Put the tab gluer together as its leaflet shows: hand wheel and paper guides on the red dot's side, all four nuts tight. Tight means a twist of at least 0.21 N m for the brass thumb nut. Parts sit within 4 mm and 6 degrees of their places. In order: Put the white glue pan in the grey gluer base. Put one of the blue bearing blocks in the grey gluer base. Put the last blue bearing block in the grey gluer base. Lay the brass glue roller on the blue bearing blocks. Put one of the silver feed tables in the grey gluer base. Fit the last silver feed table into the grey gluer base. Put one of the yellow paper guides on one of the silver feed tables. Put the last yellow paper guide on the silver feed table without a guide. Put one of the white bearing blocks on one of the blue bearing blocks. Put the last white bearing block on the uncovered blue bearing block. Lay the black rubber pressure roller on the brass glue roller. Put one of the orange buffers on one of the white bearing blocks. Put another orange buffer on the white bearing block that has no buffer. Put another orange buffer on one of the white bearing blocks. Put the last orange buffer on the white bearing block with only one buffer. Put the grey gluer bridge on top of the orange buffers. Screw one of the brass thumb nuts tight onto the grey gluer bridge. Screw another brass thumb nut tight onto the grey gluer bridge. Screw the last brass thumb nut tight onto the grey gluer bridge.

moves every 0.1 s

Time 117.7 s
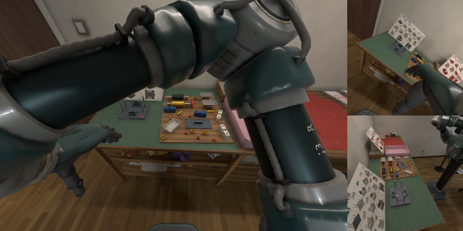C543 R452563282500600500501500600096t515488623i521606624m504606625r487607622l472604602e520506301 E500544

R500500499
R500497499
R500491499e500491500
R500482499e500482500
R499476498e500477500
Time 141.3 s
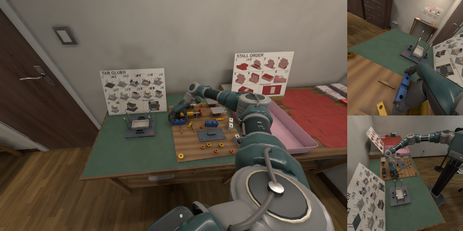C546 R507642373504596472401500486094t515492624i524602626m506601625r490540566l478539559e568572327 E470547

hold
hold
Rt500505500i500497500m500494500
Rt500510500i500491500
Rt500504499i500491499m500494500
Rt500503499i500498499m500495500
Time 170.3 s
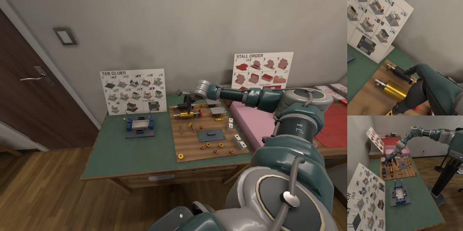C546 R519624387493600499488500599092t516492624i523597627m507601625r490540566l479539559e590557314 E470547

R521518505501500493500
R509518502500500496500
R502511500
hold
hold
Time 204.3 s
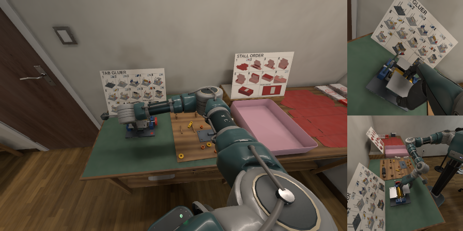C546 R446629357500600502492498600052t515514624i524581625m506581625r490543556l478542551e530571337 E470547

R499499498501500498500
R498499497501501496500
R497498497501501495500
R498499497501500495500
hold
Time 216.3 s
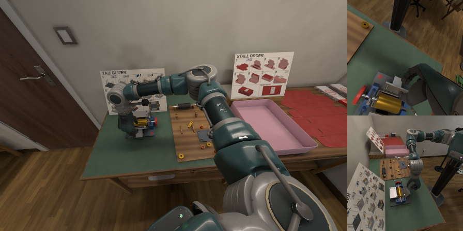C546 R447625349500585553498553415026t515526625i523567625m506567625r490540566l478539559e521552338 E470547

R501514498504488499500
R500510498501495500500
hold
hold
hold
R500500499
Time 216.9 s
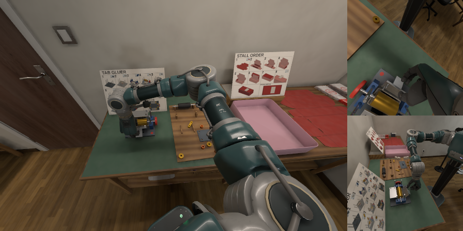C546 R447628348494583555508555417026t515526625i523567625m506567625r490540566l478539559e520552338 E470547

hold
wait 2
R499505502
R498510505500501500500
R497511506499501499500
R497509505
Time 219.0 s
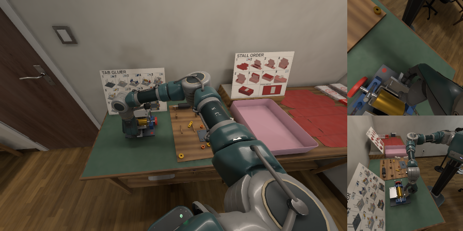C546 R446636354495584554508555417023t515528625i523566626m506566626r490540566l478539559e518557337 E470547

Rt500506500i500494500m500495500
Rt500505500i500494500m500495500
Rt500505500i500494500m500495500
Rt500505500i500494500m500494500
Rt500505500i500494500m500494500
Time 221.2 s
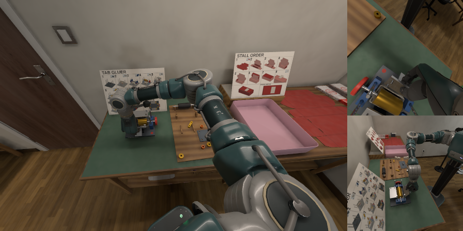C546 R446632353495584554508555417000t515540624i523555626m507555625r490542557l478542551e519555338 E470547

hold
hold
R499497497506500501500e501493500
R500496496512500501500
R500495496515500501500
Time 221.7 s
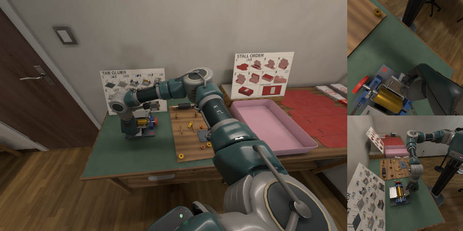C547 R446632352495581559507559420000t515539624i523555626m505555625r490542556l478542551e519554337 E470547

R500496496516500501500
R499495496516500502500
R500497495515500501500
R501497496515501501500
R500498497515500501500
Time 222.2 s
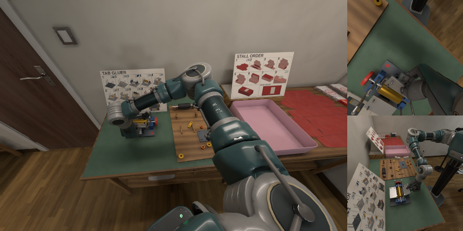C546 R446630352493561579506579439000t515539624i523555626m505555625r490542556l478542551e517550337 E470547

R500500497515500501500e490496498
R500502496516500501500
R500502496516500501500
R500503496515500501500
R501503497515500501500
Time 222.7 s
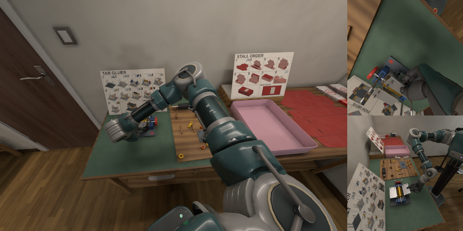C546 R446630352493536593504593464000t515539624i523555626m505555625r490542556l478542551e511550336 E470547

R501503497515500501500
R500503497515500501500
R499503497515500501500
R500502498510500500500
R500500498
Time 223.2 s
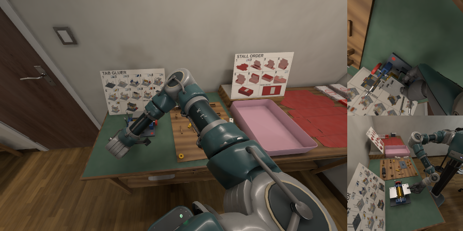C546 R446630351492510599503599490000t515539624i523555626m505555625r490542556l478542551e504554334 E470547

hold
hold
hold
R499500499
R500500500501501500500
R500501500501501499500
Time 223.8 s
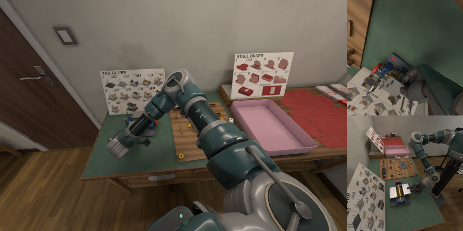C546 R446631351493509599503600491000t515539624i523555626m505555625r490542556l478542551e503554334 E470547

R500501500501501499500
R500500499501501499500
R500500499
R500501499
R500501499
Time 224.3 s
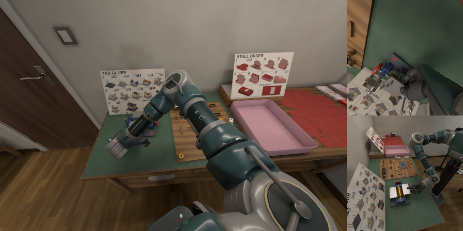C546 R446631352494508599504600492000t515539624i523555626m505555625r490542556l478542551e502555334 E470547

R500502499
R499502499
R499502499
R500502499
R500503498
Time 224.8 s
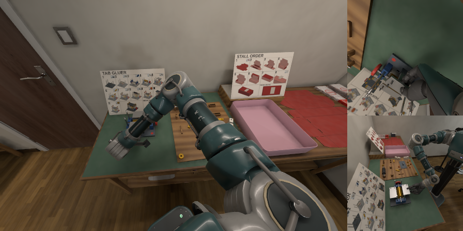C546 R446633352494508599504600492000t515539624i523555626m505555625r490542556l478542551e502556334 E470547

R500503499e501507500
Re501506500
R500500499
hold
hold
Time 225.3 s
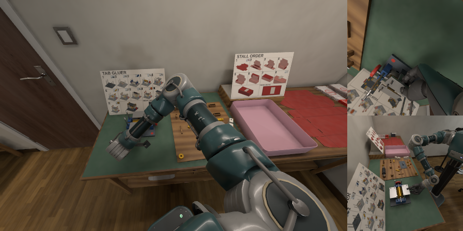C546 R446634352494508599504600492000t515539624i523555626m505555625r490542556l478542551e503558334 E470547

R500502499t501522491m500490495r499501500
R500505499
R500506498
R500506498
R500505499
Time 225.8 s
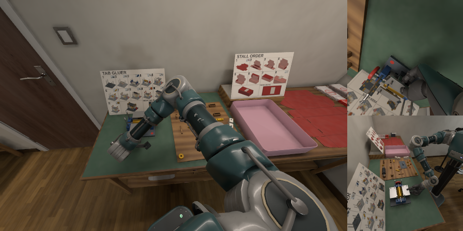C546 R447637352494508599504600492000t514539624i523555626m506555625r490543556l478542551e502560333 E470547

R499503499
hold
hold
R500500499
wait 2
Rt501512496i499494498m500495498
Rt500501500i500499500m500500501
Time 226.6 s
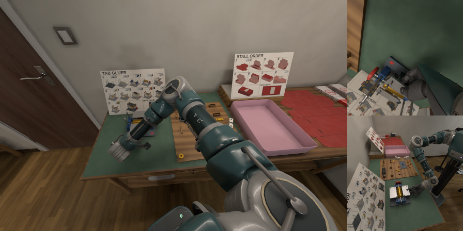C546 R446637352494508599504600492001t514539624i523555626m506555625r490543556l478542551e502560333 E470547

Rt500499500i500501500m500501500
Rt500499500i500502500m500502500
Rt500499499i500502499m500502499
Rt500498500i500503500m500503500
Rt500492500i500507500m500507500r500498503l500499501
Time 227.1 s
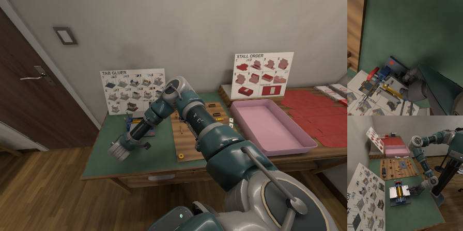C546 R446637352494508599504600492007t514536624i523558625m506558625r490543556l478542551e502560333 E470547

Rt500493500r501497504l501497503
Rt501496500i501504500r500498506l501498505
hold
Rl500500502
Rr500500502l500500502
Rr500500502
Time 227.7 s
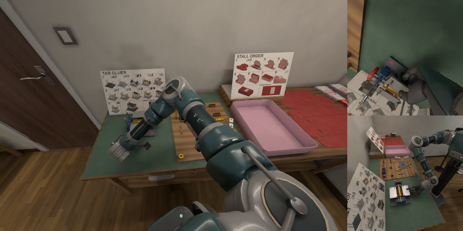C546 R446637352494508599504600492019t515530625i524564626m506564625r490540564l478539557e502560333 E470547

R500500498r500500502l501500502
R500500496r500500502l501500502
R500499492e501505500
R500498487e503511500
R501498483e502514499
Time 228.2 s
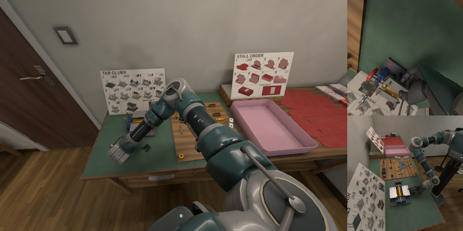C546 R447637348494508599504600492019t515530625i524564626m506564625r490540566l479539560e502562333 E470547

R501496481497500499500
R501491482490500498500
R501484484485501498500
R501478488482501499500
R500471492481500499500
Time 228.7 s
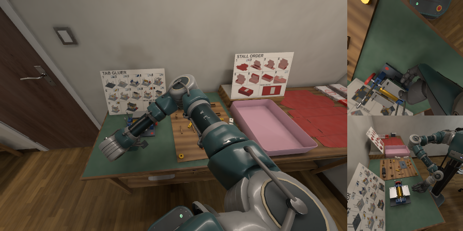C546 R447632341495527596506596473019t515530625i524564626m506564625r490540566l479539560e507559335 E470547

R499467495481500498500
R499466499482500498500
R499467502482500498500
R499470504482501498500
R499475504482501498500
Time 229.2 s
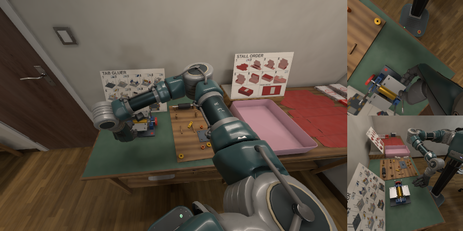C546 R447615340496561579509579440019t515530625i524564626m506564625r490540566l479539560e517550337 E470547

R499483503487500499500
R500492501494500500500
hold
hold
R499500499
R502496500499501500500e503494500
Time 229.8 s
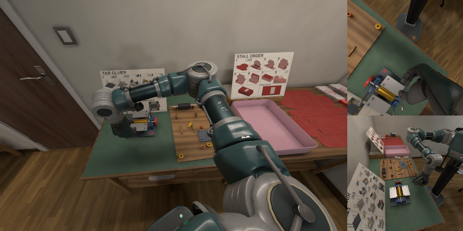C546 R447612341497568574509573433019t515530625i524564626m506564625r490540566l479539560e519549338 E470547

R508489503497503500500e507493500
R518486508494506499500e520496502
R530490513491508499500e530499502
R539495518488510500500
R544500520487512501500
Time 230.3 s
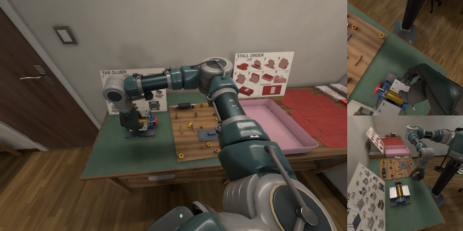C546 R459607346505577564501564423019t515530625i524564626m506564625r490540566l479539560e532546338 E470547

R546503521486513501500
R546506520486513502500
R547508520487513503500e544507492
R547510520488512503500
R547511519488512504500
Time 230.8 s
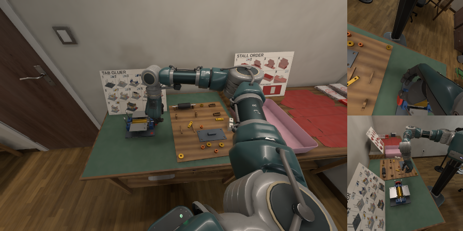C546 R481611355512589543481545413019t515530625i524564626m506564625r490540566l479539560e555551335 E470547

R547513519487512504500
R546515519487512505500
R545518519488512506500
R544520519489512506500e520508490
R543522518489512507500
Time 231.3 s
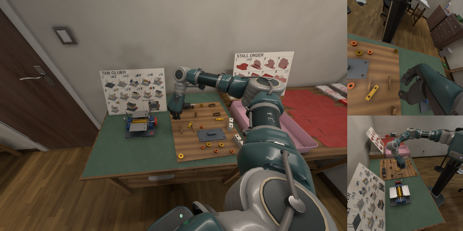C546 R508621366509598516456518412019t515530625i524564626m506564625r490540566l479539560e570557329 E470547

R537524516490512507500
R530527513491510506500
R519526508493507505500
R509523503496504503500
R502516500498502501500
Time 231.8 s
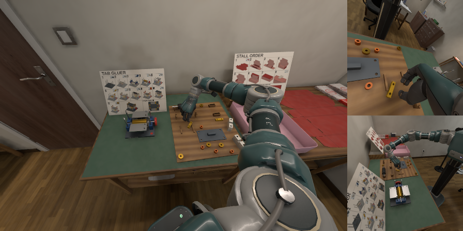C547 R521635371500600500441500419019t515530625i524564626m506564625r490540566l479539560e571564327 E470547

R500507499500501500500
hold
hold
hold
hold
R500500498t500495500i500505500m500505500
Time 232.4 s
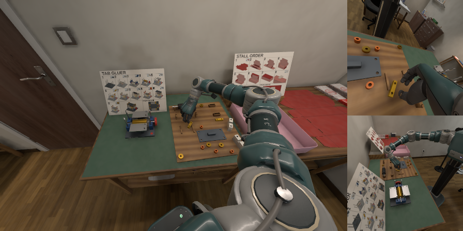C546 R522637371500600500441500420019t515530625i524564626m506564625r490540566l479539560e571565327 E470547

R501502497t500490500i500510500m500511500
R502503496t500485500i500515500m500515500
R502503497t500483500i500517500m500516500
R503503497m500512500
R503504497
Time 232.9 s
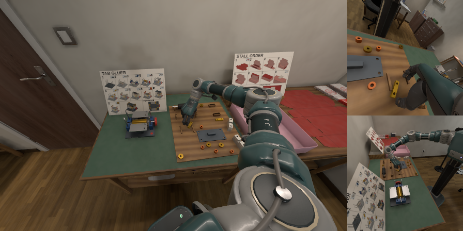C546 R523639371500600500441500420059t515510625i524584626m506584625r490540566l479539560e572566326 E470547

R502504497
R501504497
R501508498
R500513498
R500514498e494504503
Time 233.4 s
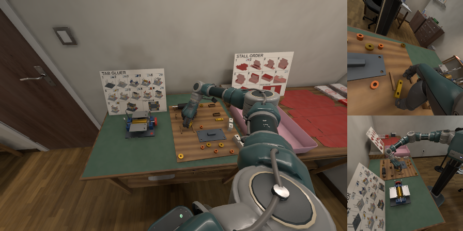C546 R524644370500600500441500420063t515508625i524585626m506586625r490540566l479539560e572567326 E470547

R500511498
R500508499
R499507499
R499504498
hold
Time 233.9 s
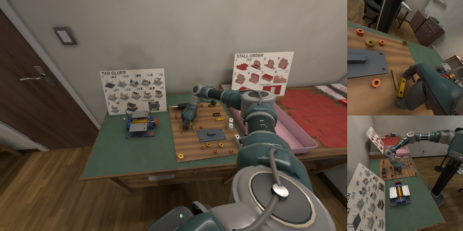C546 R524648370500600500441500419063t515508625i524585626m506586625r490540566l479539560e570569327 E470547

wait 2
Rt500502500i500498500m500497500
Rt500507500i500493500m500495500
Rt500509500i500496500m500495500
Rt500503500i500495500m500495500
Rt500503500i500496500m500495500
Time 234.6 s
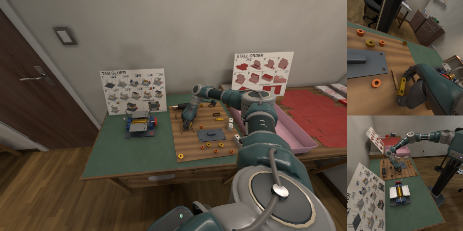C546 R524648370500600500441500420050t515515625i524580626m506580625r490540566l479539560e570569327 E470547

Rt500506499m500496499
Rt501522495i499490498m500491497r500500497l500500498
Rt503533491i498484497m499487496
Rt503523495i498484497m500492498r500500497l501500497
Rt503516497i498483498m500497500r500500497l501501497
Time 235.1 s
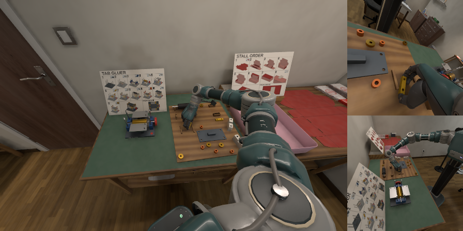C546 R524648370500600500441500420037t513522623i524583626m506567622r490540563l479539557e570569327 E470547

R500498499t503508499i499485499m500503502
R500490499t503505500i499488499m500504502r500500497l500500498
R499480499t503503500i499489499m500505502r500501497l500500498
R496470498500498500500t502503500i499492499m500504501l500500498
R491462497500496500500t501503499m500504500l500501499
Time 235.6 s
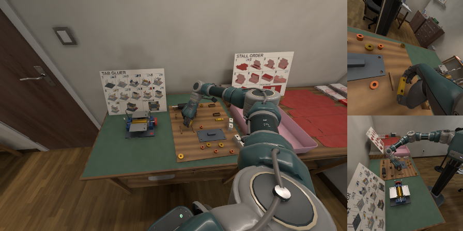C546 R523642370500600500441500419043t515518625i524580626m506571625r490541559l479540554e572566326 E470547

R482455495500493500500t501503499i499494499m500503500r500501500
R474453494500491500500t501503500i499495500r500500501l500500501e490485507
R467454493500490500500r500500502l501500502e483484511
R463456493500490500500t501507499i499494499m500499500e478487512
R459460492500490500500t501508499r500501500l501500500e474488513
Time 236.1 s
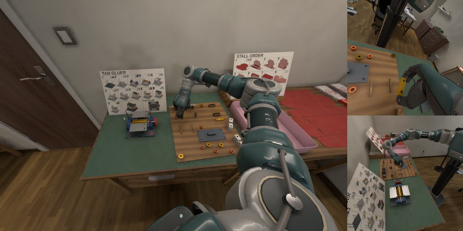C546 R511619368500600500453500412046t515516625i524579626m506575625r490541560l479540555e567558330 E470547

R456464491500490500500i499494499r500501499l500500499
R452471490500490500500r500501498
R448476490499491500500l500501499
R446487489500491500500
R444497489500490500500i500494500e450498509
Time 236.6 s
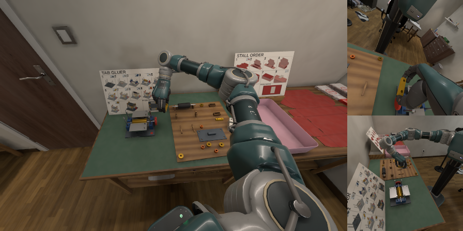C546 R483602364499600500471500404045t516516624i523579625m506574625r490542559l479541553e547553337 E470547

R445509488500490500500t500506499e446502507
R447517489500490500500e445506503
R453527490500490500500
R459531491501491500500t501505500l500499500
R470535492501492500500r500499501
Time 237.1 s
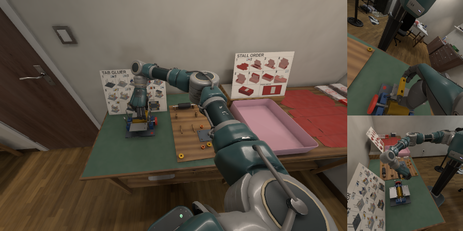C546 R458613359500600499489499401045t515516624i524579626m506574625r490542558l479541553e520558338 E470547

R480534494501494501500m500501500l500499501
R491529497i499495499
R497523498t501505499r500500501
R500513499l501500501
Rt501506499
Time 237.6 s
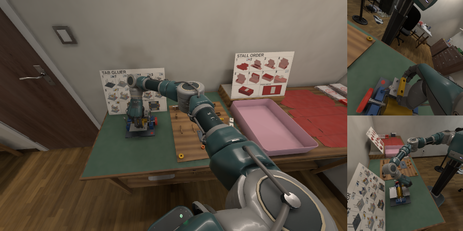C546 R452627358500600500495500400046t515516624i524579625m506575625r490541560l478540554e512565335 E470547

Rt501508500i499493500m500499500l500501500
R500499498500499500500t502510500m500498500r499501498l500501498
Rt501510499
Rt501507499r500501497l500501498
Rt501504499i500494499m500501500r500500499l500500499
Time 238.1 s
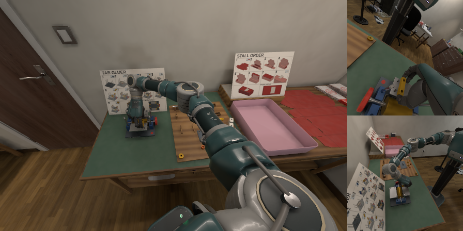C546 R452627358499600500495500400044t515517625i524579626m506573625r490542558l478541552e512565335 E470547

Rt501503499m500502500l501500500
Rt501502499i500495499r500499502l501499502
R502499498t501503500r500499503l501499503
R504500497500501499500t501507500i499495500
R505501497t501511499i499493499m500498499r500501500l500500499e501498501
R505501497t501512499m500497500r500501498
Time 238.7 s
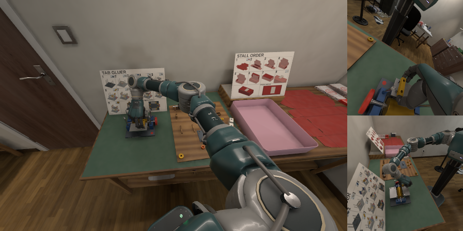C546 R453627358500600499495499400046t515516624i524579626m506575625r490541561l479540555e514565336 E470547

R503500498t501509499m500498500r500501497l500501498
R501501498499500500500t501507499i499493499l500501498
R499502498t501505499i499494499m500502500
R499502498t501504500r500500501l500500501
R500502498t501503500i500495500m500502501r500499502l501499502
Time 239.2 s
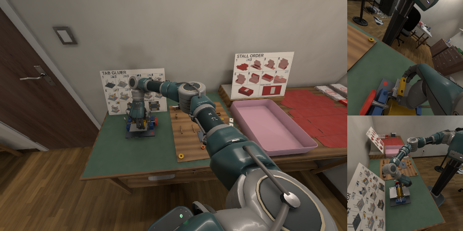C546 R454629358500600498495499400045t515516624i524579625m506574624r490542558l478541552e514566336 E470547

R500503498t501505500r500499502l501499502
R500504498t501507499i500494500
R500505498m500499499
R500506498t500505499i499495499
R500506499m500501500
